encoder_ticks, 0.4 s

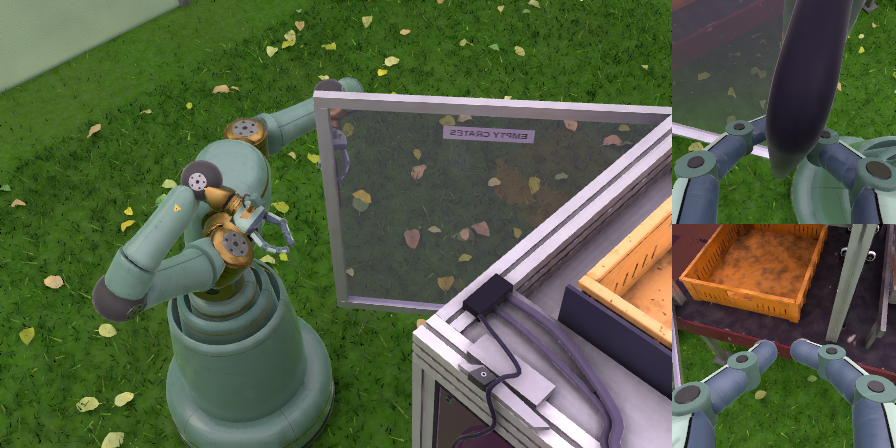R joints 67 131 15 120 110 -88 139, 259 -320 1072, 78 -37 -50, -43 -90 0, 5, tips 0 -8 96, 0 8 96. L joints 101 39 -40 132 -71 78 -77, 310 1 914, 7 -76 -64, -100 -9 -1, 4, tips 0 8 97, 0 -7 97. Torso joints 102. Camera 448 -1107 1980, -9 67 -73, 100 5 -7
2812,3533,2216,3408,3300,1046,3625,5,0,-8,96,0,8,96,3200,2497,1598,3545,1246,2932,1176,4,0,8,97,0,-7,97,102

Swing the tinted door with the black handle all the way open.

2812,3534,2216,3409,3300,1047,3626,6,0,-8,96,0,8,97,3056,2734,1750,3451,1411,3017,904,2,0,6,96,0,-7,96,102
